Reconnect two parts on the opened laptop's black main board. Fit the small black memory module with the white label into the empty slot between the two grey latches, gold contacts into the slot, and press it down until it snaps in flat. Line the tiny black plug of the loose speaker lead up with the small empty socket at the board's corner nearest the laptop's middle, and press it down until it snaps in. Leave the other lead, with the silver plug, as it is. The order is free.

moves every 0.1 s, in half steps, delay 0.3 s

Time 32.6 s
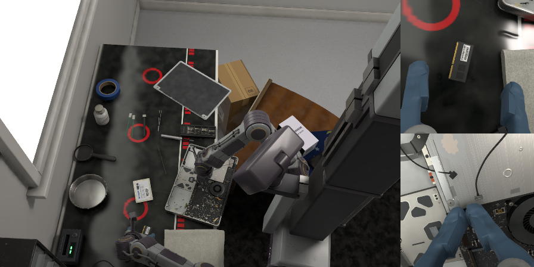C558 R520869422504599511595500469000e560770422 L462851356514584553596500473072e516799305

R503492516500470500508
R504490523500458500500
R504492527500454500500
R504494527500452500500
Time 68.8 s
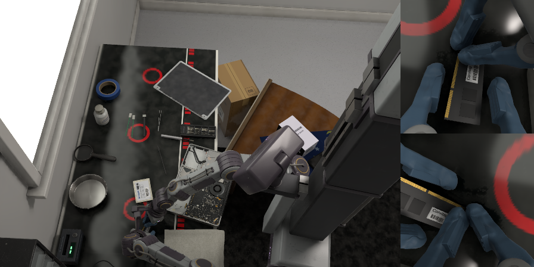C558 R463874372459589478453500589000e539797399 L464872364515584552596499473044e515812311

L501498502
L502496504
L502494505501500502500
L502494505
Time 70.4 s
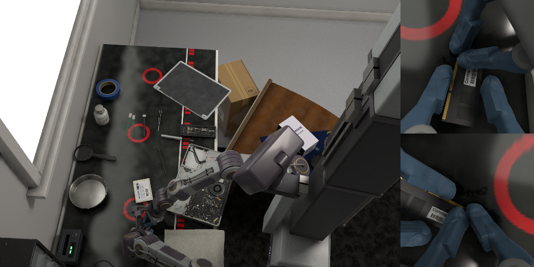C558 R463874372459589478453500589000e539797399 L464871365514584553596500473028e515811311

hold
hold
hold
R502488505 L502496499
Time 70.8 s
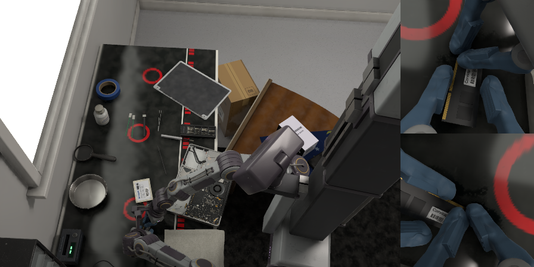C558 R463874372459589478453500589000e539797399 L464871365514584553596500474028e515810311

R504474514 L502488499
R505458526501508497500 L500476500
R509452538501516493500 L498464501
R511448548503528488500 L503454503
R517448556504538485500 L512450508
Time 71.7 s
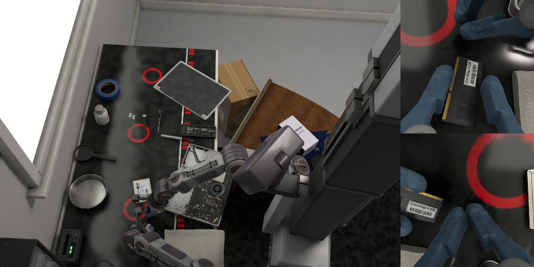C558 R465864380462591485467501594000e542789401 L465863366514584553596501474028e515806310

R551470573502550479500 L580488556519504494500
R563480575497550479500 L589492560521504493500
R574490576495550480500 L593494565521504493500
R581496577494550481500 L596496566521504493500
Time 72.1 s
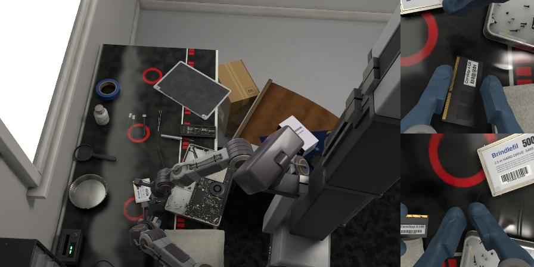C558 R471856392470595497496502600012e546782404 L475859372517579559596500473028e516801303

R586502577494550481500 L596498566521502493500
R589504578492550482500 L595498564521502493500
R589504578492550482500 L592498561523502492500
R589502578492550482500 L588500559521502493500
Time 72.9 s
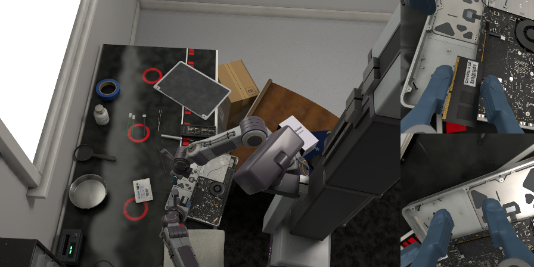C558 R496855416488599501547505588030e558770420 L503858392524564573595500470028e514806297

R590502576492550482500 L545522530
R585504571494546481500 L538522526502500499500
R563504552495534485500 L528516518
hold
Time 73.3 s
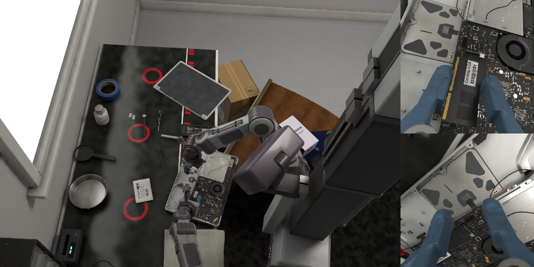C558 R509855428497600498569503572030e565768429 L512861398525561575595500469028e514809300

R515500513498510496500
R504500505
hold
hold
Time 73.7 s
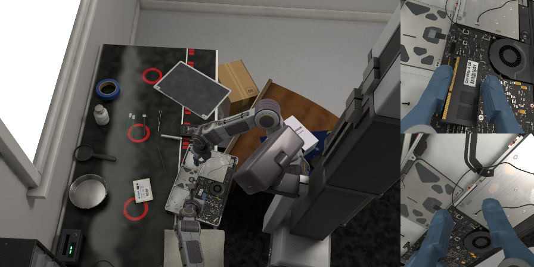C558 R517856434503600496579500562030e569767433 L515863400525560576595500469028e514810301

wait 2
L498508501500498500500
L498514501498496501500
L498520501498492501500
L498522501498492501500
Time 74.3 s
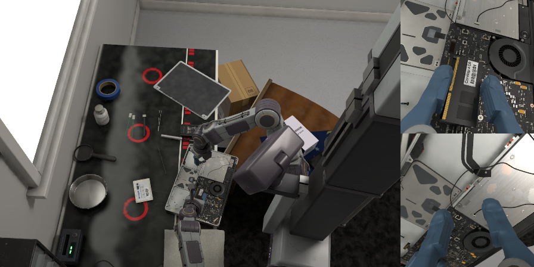C558 R517856434503600496579500561030e569767433 L515863400525560576595500469028e514810301

L498520501
L500516500500496500500
L500512500
L499510498
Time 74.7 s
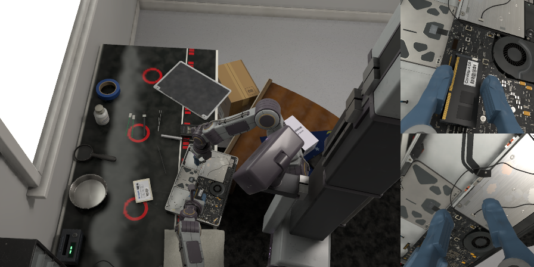C558 R517856434503600496579500561030e569767433 L515865401522561576596500472028e513811302

hold
L500502500500500500515
L500500500500500500505
hold
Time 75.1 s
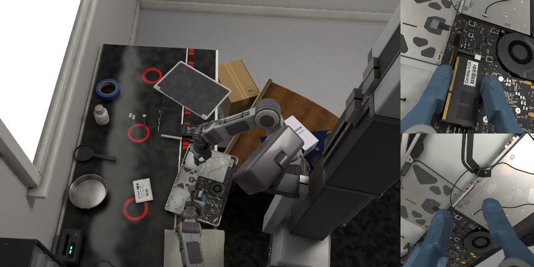C558 R517856434503600496579500561030e569767433 L515868400521561576596500474028e513813302

L500500500
hold
hold
L500500500500500500505
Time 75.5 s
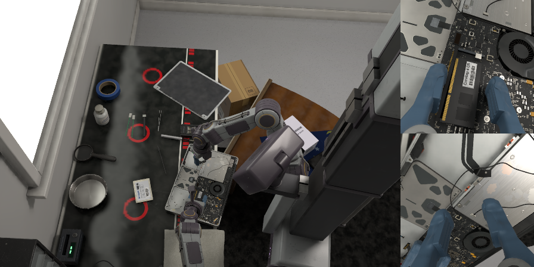C558 R517856434503600496579500561030e569767433 L515868400521561576596500474038e513813302

hold
L500498500
hold
hold
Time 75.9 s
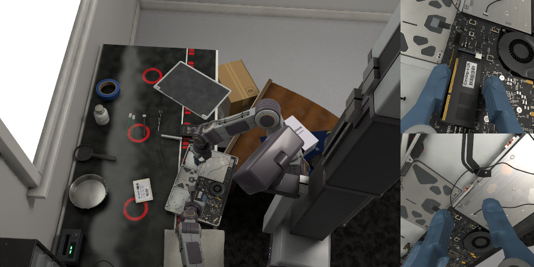C558 R517856434503600496579500561030e569767433 L515868400521561576596500474033e513813302

hold
L500498500
hold
hold
L496494495
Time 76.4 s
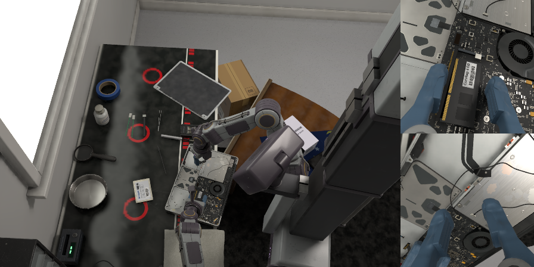C558 R517856434503600496579500561030e569767433 L515867400521561576596500474038e513813302

L491490491498500501500
L483488481495502502500
L477492473489502505500
L472498467485504505500
L468502464483504506500
L472506467
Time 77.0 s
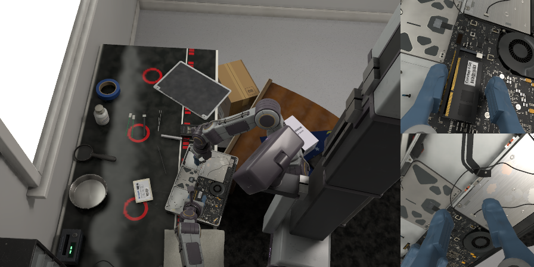C558 R517856434503600496579500561030e569767433 L513866399521562575596500473038e513811300

L474508472490502502500
hold
hold
L497502497
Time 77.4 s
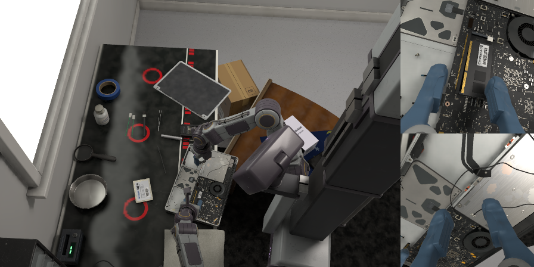C558 R517856434503600496579500561030e569767433 L509866394521568570596500472038e514808299

hold
hold
L500502500
L500504500
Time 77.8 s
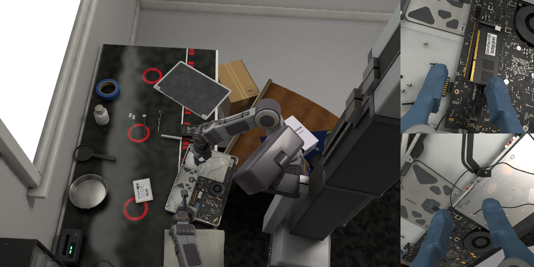C558 R517856434503600496579500561030e569767433 L507867392521570569596500471038e514807299

L501504502
L501504506
L502502508
L502500508
L502500508
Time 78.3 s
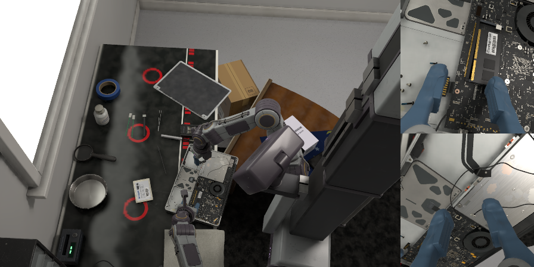C558 R517856434503600496579500561030e569767433 L507868392521570569596500471038e514808300

L502500508
L502500510
L502500510
L503500512
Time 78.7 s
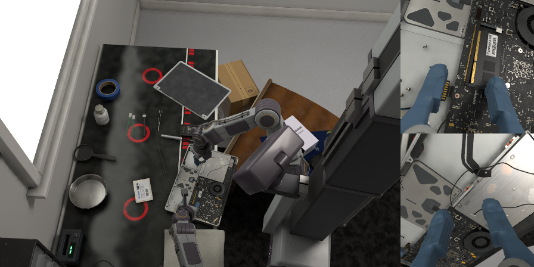C558 R517856434503600496579500561030e569767433 L508868393521570569596500471038e514808301

L501498513
L502498514
L501498513
L500502509
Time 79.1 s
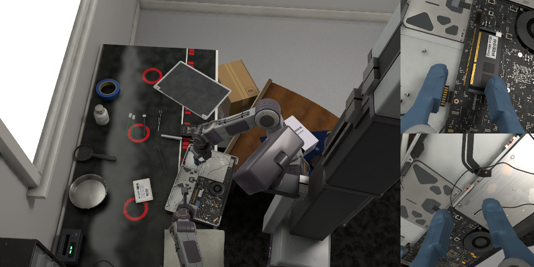C558 R517856434503600496579500561030e569767433 L508868395521570569596500471038e514808302

L498504505
L499506503
L498506501
hold
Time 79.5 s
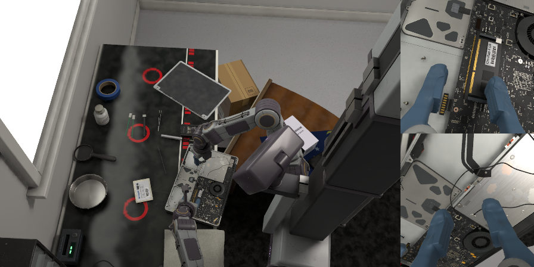C558 R517856434503600496579500561030e569767433 L508868397521570569596500471038e514808304

L500504500
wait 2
R502504495490512498470 L500496500
R505508487482522495500 L500492500
R505510482473532495500 L500486500
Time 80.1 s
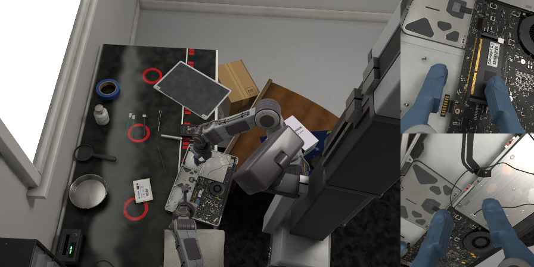C558 R517856434503600496579500561030e569767433 L508868397521570569596500471038e514808304

R506510480472536495500 L500484500
R505510478470538496500 L500482500
R505512478469538494500 L502480499500500500534
R505512478469538494500 L504480498
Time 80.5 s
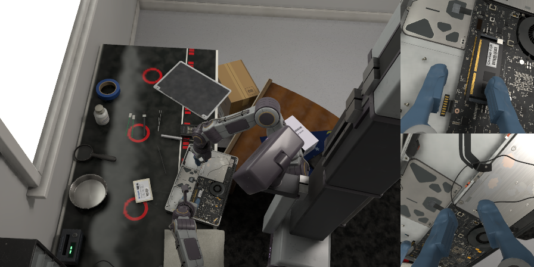C558 R518857433504599486586504551013e570770439 L508867397521570569596500471038e514808304

R504512476469538494500 L504478498
R504510476469536494500 L504478498
R505512478469538494500 L505478498
R503510479469538494500 L505478498
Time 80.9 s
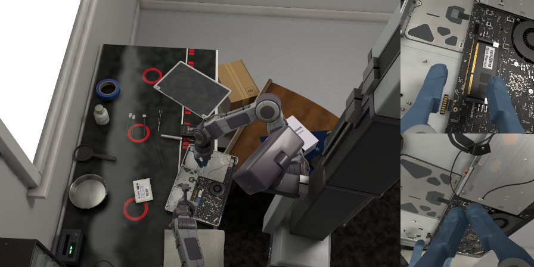C558 R519859429502595470594508532000e573774447 L508864396520570569596500471043e514806303

R503510479469538494500 L505480498
R503510479469538494500 L505480498
R503510479469538494500 L505478498
R503510479469538494500 L505476498
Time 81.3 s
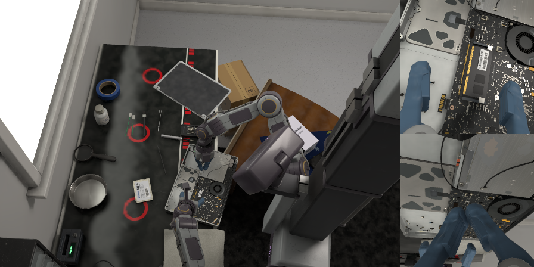C558 R519860426497589455599509511000e576780455 L509861396520570569596500471072e515804302

R502510479470538496500 L505476498
R502512481470538496500 L507476497
R502512481470536496500 L507476497
R503516483477526497500 L507476497
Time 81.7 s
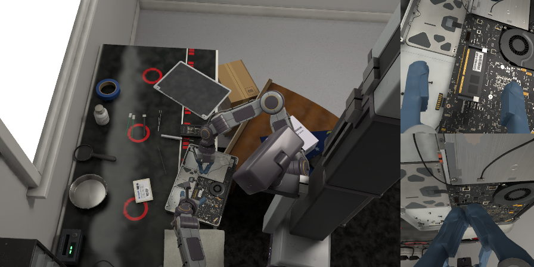C558 R520862423490582444599506492000e580785460 L510858396520570569596500471072e515802301

R502520486 L507476497
R500522487 L507476497
R499524489 L507476497
R501518493
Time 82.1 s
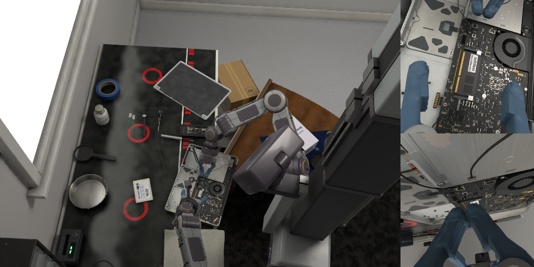C558 R520864419480572434596501471000e585794466 L511854395520570569596500471072e516800300

L504490498
hold
hold
hold
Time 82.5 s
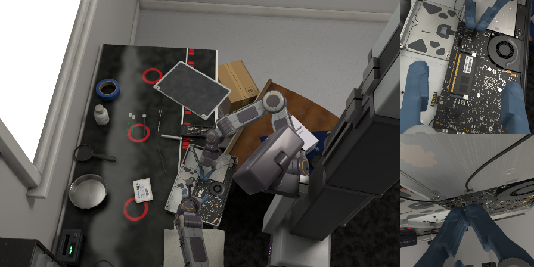C558 R520867418479571433595500470000e584795466 L512850395520570569596500471072e516798299

R500502500
R500504500499502498500
hold
hold
R500502500
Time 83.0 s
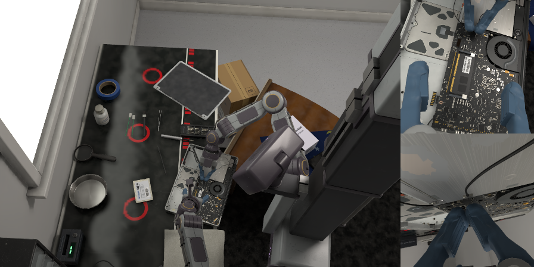C558 R520868418479571433595500470000e584796466 L512850395521570569596500471072e516798299

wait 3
R498506501
R498510501
R498510501
R500508500
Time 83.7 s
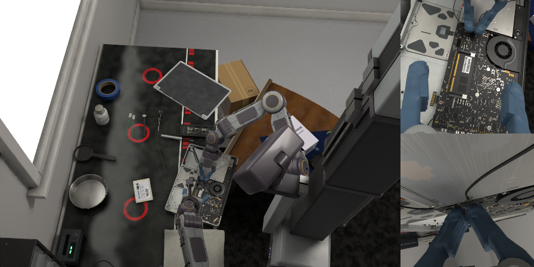C558 R520868418479571433595499469000e584796466 L512850395521570569596500471072e516798299

hold
hold
hold
hold
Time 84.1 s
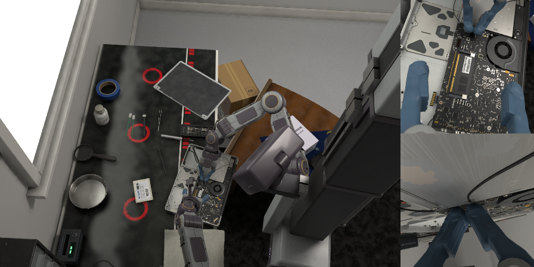C558 R520869418479571433595500469000e584796466 L512850395521570569596500471072e516798299

R500508500502500499500
R502506499
R502502499
R502500499
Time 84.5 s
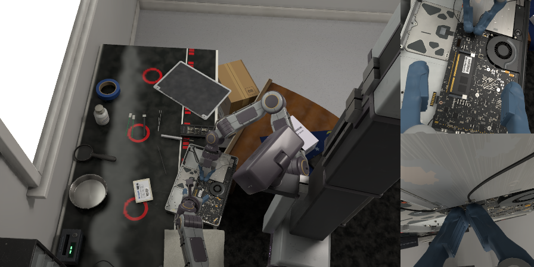C558 R520869418478571433595500469000e584796466 L512850395521570569596500471072e516798299

R502498499
R502500499
R502504499
R500508500
R500512500
R500514500
hold
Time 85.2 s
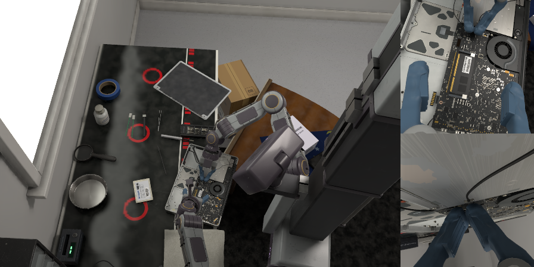C558 R520869418479571433595500469000e584796466 L512850395521570569596500471072e516798299

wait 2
R501514497507502497500
R501514497513502494500
R501516497518500492500
R501516497518500492500
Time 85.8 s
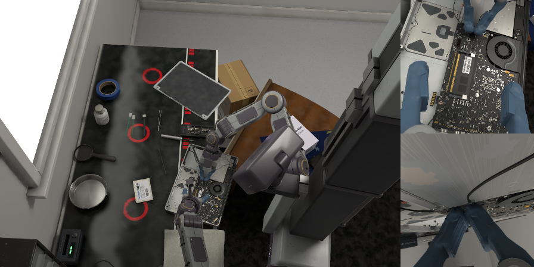C558 R520869418478571433595500470000e584796466 L512850395521570569596500471072e516798299

R501514497515500493500
hold
hold
hold
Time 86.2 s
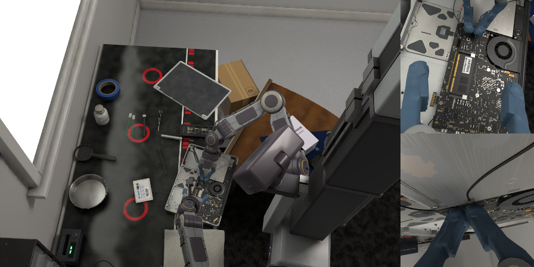C558 R520869418480577439595500470000e582792464 L512850395521570569596500471072e516798299

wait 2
R500506500
R498498501501500497514
R494492507503494497509
R490486516504488498500
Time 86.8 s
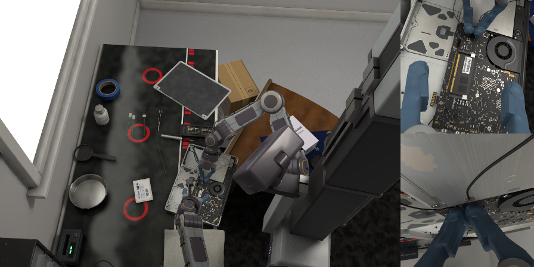C558 R520869418481579441595500470000e581792464 L512850395521570569596500471072e516798299

R481484526504478500500
R477486532504474500500
R476492535506472499500
R476494535504474498500
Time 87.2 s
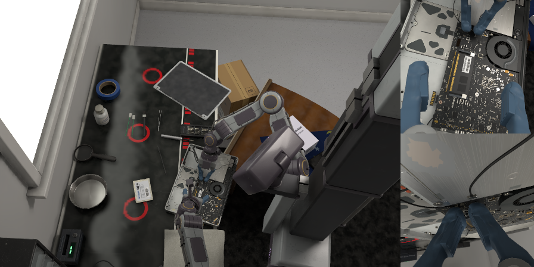C558 R519868419484580442596500473008e580790462 L512850395521570569596500471072e516798299

R479500531504482498500
R483504530
R486508526
R487508526
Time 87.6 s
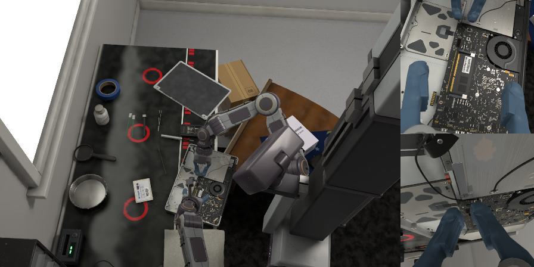C558 R516866425492581442599500487008e574789459 L512850395520570569596500471072e516798299

hold
R496504511
hold
hold
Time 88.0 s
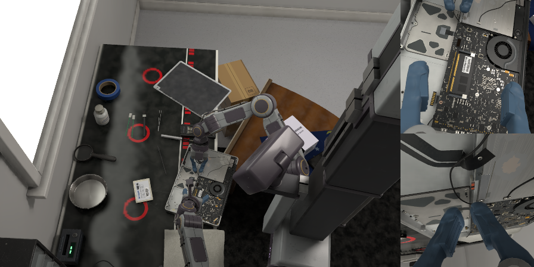C558 R514867429495581442599499490008e572789458 L512850395521570569596500471072e516798299

hold
R492488502
R483476506503500501510
R471472513512494501500
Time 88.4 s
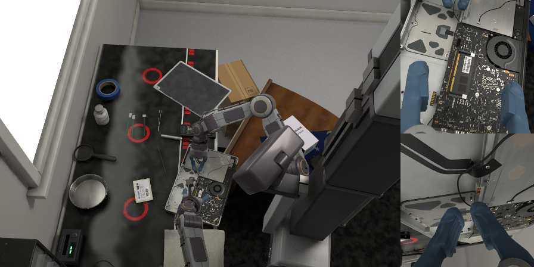C558 R513868430494581442599500490008e571790458 L512850395521570569596500471072e516798299

R461478520525488502500
R451490527535482504500
R443500530542480505500
R439504535545480506500
